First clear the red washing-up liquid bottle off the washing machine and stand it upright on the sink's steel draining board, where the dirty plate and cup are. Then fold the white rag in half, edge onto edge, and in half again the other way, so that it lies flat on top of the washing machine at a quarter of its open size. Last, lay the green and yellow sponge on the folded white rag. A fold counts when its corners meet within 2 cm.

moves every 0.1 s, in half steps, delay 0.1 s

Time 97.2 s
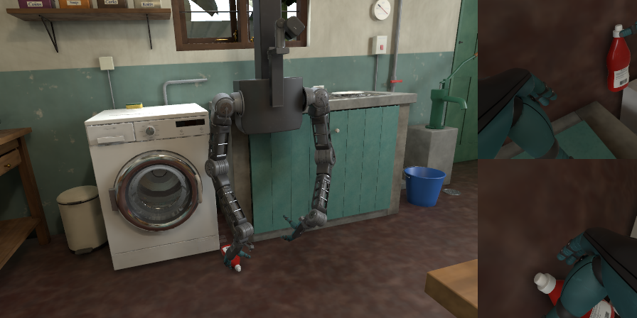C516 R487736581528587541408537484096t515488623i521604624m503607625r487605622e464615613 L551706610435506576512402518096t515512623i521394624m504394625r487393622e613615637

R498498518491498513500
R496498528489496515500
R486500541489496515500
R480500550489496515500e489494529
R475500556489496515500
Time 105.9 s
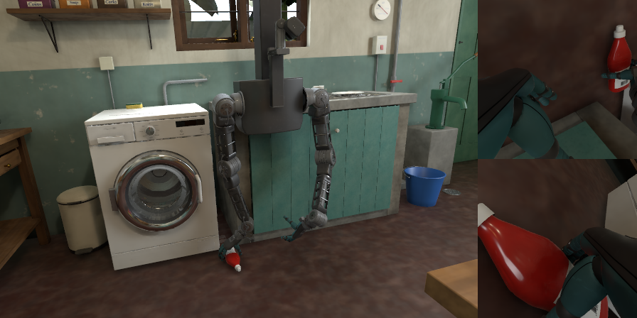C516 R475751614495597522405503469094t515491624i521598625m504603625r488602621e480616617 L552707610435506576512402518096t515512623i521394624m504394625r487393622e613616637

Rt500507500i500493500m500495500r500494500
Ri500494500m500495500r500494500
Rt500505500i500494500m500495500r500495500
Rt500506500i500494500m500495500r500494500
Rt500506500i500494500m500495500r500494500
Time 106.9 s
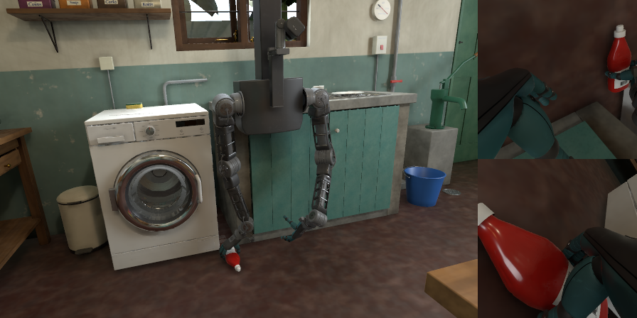C516 R475751614495597522405503469065t515507624i521587625m504588625r488592622e480616617 L551707610435506576512402518096t515512623i521394624m504394625r487393622e613616637

Rt500507500i500495500m500499500r500499500
Rt501523499i500487500m500495500r500497500
Rt502537494i500480499m500491499r500495500
Rt503540491i499478497m500488498r500494500
Ri499476497m500487498r500493500
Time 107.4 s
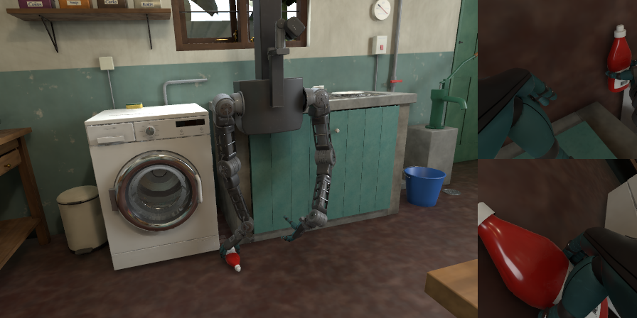C516 R475751614495597522405503469060t515510625i521585625m504586625r488591621e480616617 L551707610435506576512402518096t515512623i521394624m504394625r487393622e613616637

Rt503539491m500487498
R498498498
hold
R498498498
hold
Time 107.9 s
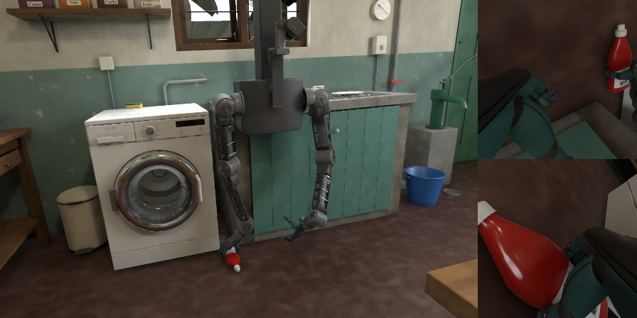C516 R475751614495597522405503469060t516510625i520584625m504585625r487590621e480616617 L551707610435506576512402518096t515512623i521394624m504394625r487393622e613616637

hold
hold
R500494500t500539490r500494500e496496504 L500496500
R500480500e496482504 L500482500e500482500
R498464500e494464503 L500466500e500466500
R498454500e493456505 L498456500e500456500
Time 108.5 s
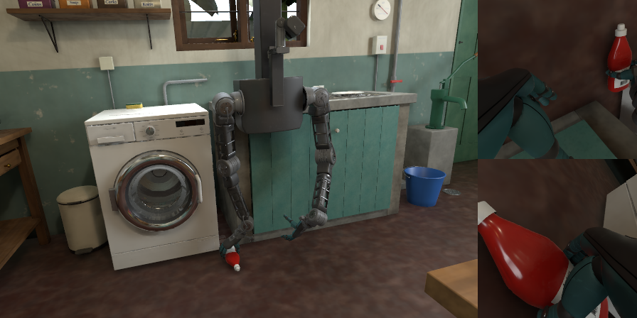C516 R475747614495597522405503469060t516510624i520584625m504585625r487589621e479613618 L552703610435506576512402518096t515512623i521394624m504394625r487393622e613613637

R498454498e493454505 L498458500e498456498
R500464498e496466504 L498470500e498466498
hold
hold
hold
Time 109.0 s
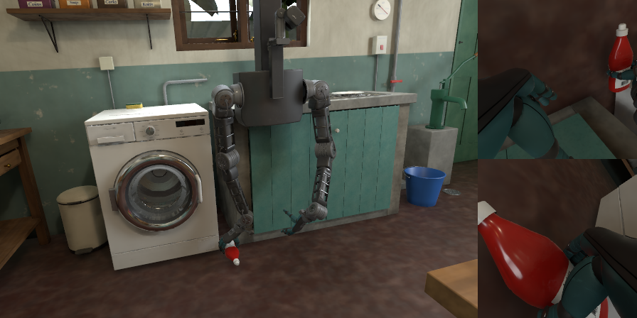C516 R475741614495597522405503469060t516510624i520584625m504585625r487589621e479606618 L551697610435506576512402518096t515512623i521394624m504394625r487393622e613606637

L500498500
Rt499539490r501494500
L500500500
hold
hold
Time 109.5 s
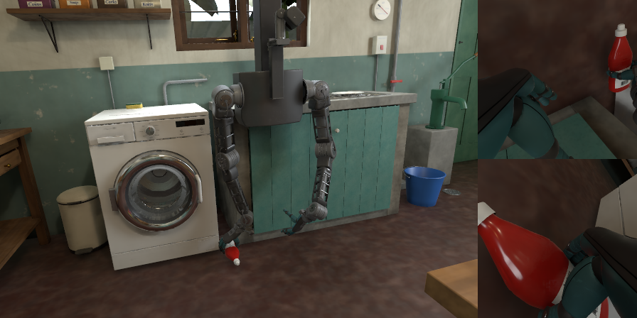C516 R474741614495597522405503469060t515510624i520584625m504585625r488590621e479606618 L551697610435506576512402518096t515512623i521394624m504394625r487393622e613606637

hold
hold
hold
hold
R500498500
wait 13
R500494500e504496496 L500496500
R500488500e504490496 L500488500
R500480500e493482505 L500482498e500482500
R500474498e489476507 L500476500e500478502
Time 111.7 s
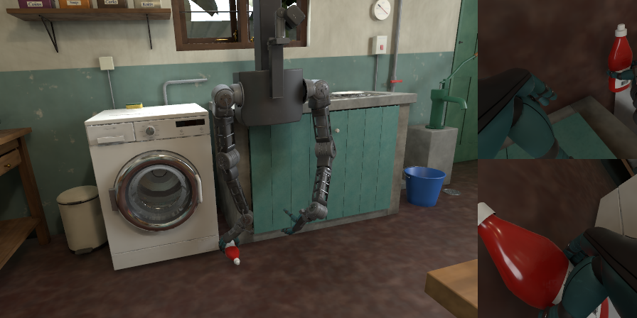C516 R475739614495597522405503469060t515510624i520584625m504585625r488590621e479604618 L551695610435506576512402518096t515512623i521394624m504394625r487393622e613604637

R498466500e493468505 L498470502e500470500
R498460500e498460502 L498462502e500460500
R500454500e493456505 L500456498e500456500
R500450498e485454513 L500450498e502456504
R500444498e472452522 L500446500e507456509
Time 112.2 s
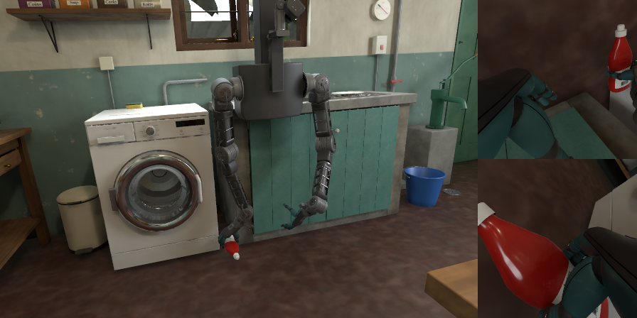C516 R475730614495597522405503469060t515510624i520584625m504585625r488590621e477594619 L551686610435506576512402518096t515512623i521394624m504394625r487393622e613594638

R498448500e481454514 L498452502e504456504
R498452502e491456507 L498456502e502456502
R500456500e498456502 L498458500e500458500
R500456498e498456504 L502456498e500458500
R500456498e498456502 L502456498e500456500
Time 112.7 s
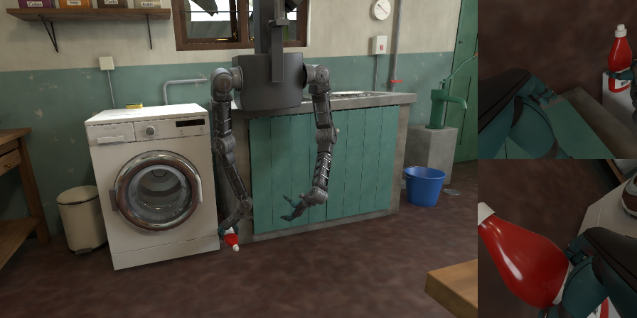C516 R474717614495597522405503469060t515510624i520584625m504585625r488590621e475583621 L551673610435506576512402518096t515512623i521394624m504394625r487393622e614583638

R500458500e500456500 L500458500e498456498
R500456500e498456502 L498458500e500458498
R500456500e498458502 L498460500e498458498
R500454500e493456505 L500456500e500456500
R498456500e496456502 L500458500e500456500
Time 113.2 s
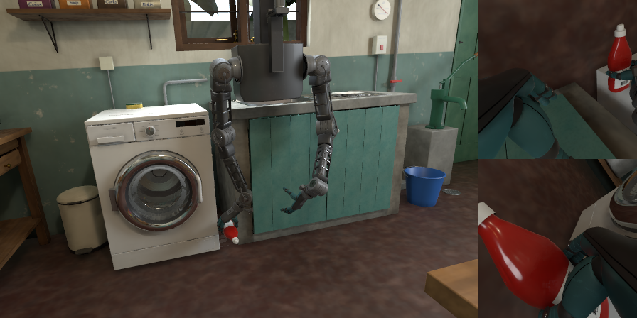C516 R474706614495597522405503469060t515510624i520584625m504585625r488590621e475572621 L551662610435506576512402518096t515512623i521394624m504394625r487393622e614572638

R500456500e498456502 L500458500e500456500
R500456500e500458500 L500460500e498458498
R500454498e493456505 L500456500e500456502
R500454498e493456505 L500456500e502458502
R498454500e494456503 L500456500e502458500
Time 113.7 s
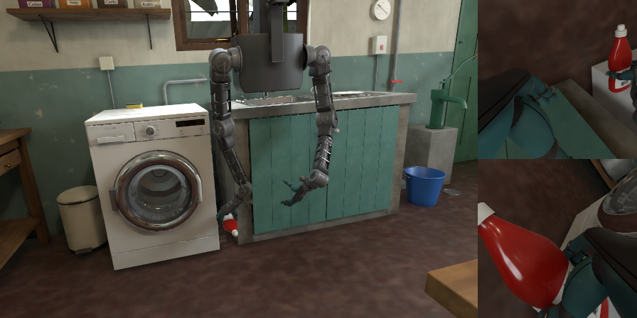C516 R475695614495597522405503469060t515510624i520584625m504585625r488590621e475561621 L552651610435506576512402518096t515512623i521394624m504394625r487393622e614561639

R500456502e498456502 L498458500e500456498
R500456500e500456500 L500458500e498456498
R500458498e502456500 L500458500e498456498
R500456498e500456500 L500458500e498456500
R500454500e494456503 L498456500e500456500
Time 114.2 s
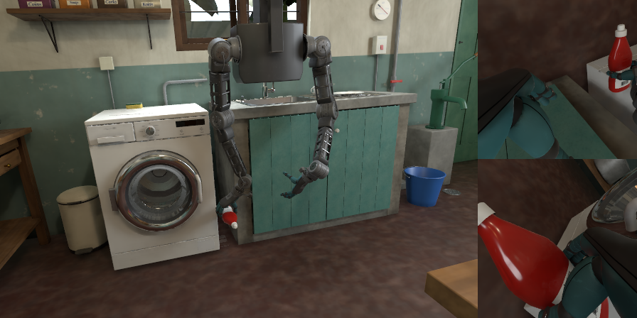C516 R474684614495597522405503469060t515510624i520584625m504585625r488590621e476550621 L552640610435506576512402518096t515512623i521394624m504394625r487393622e614550638

R500454500e494456503 L498456500e500456500
R498456500e498456502 L500458500e500458500
R500454500e498456504 L500458500e500458500
R500456498e498456502 L500458500e498456498
R500456500e498456502 L500456500e500456500
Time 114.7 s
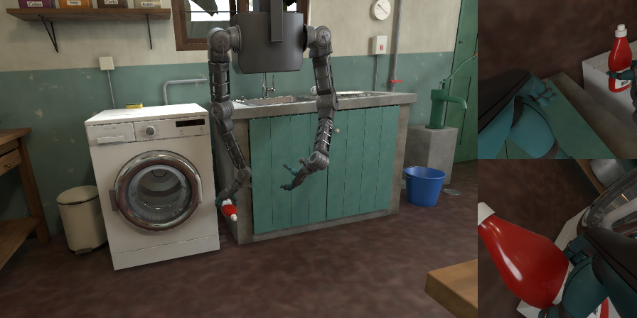C516 R475673614495597522405503469060t515510624i520584625m504585625r488590621e475539621 L551629610435506576512402518096t515512623i521394624m504394625r487393622e614539638

R500454500e496456504 L500456500e500456500
R500454500e496456504 L500456500e500456500
R498456500e498456502 L500458500e498456500
R500454498e496456504 L498456500e500456500
R500454498e498456502 L498458500e500456498
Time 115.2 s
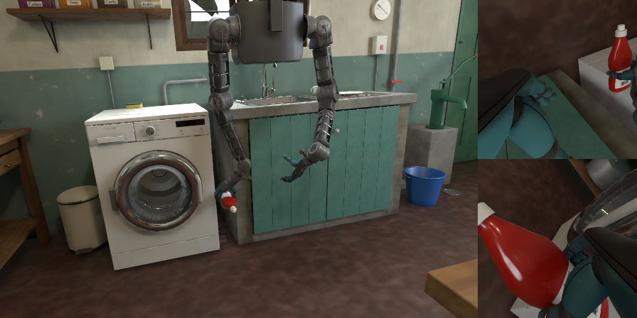C516 R474662614495597522405503469060t515510624i520584625m504585625r488590621e475527621 L552618610435506576512402518096t515512623i521394624m504394625r487393622e614528638

R500454500e496454504 L500456500e500456500
R500456500e498456502 L500456498e498456500
R500456500e498456502 L500458500e500458500
R500456500e498456502 L500458500e500458498
R500456500t499539490i501477496r500494501e496456504 L500458500e500456500
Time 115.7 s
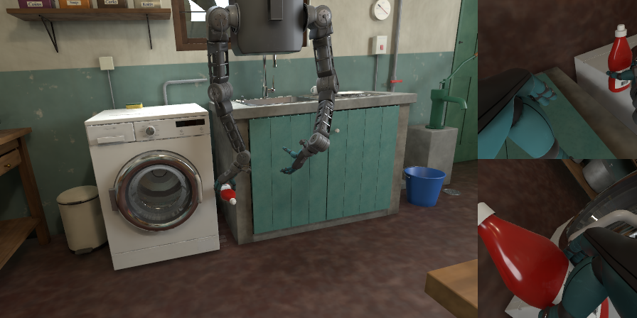C516 R474651614495597522405503469060t515510624i520584625m504585625r488590621e476516621 L551607610435506576512402518096t515512623i521394624m504394625r487393622e614516638

R500458500e500458500 L500460500e498458498
R498464500e511460491 L498466500e495458493
R500470498t501540491i500479497r499494500e520464484 L498472500e493462491
R500478498e513474491 L500480500e496472496
R500486498e508486495 L500486500
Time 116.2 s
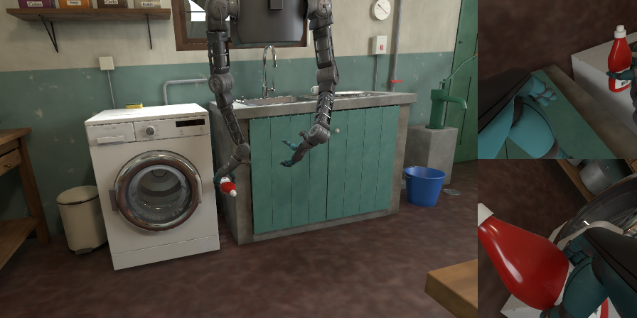C516 R474642614495597522405503469060t513509624i522583625m504585625r488590622e479507618 L551598610435506576512402518096t515512623i521394624m504394625r487393622e613507637

hold
Rt503540490
R500498500
hold
hold
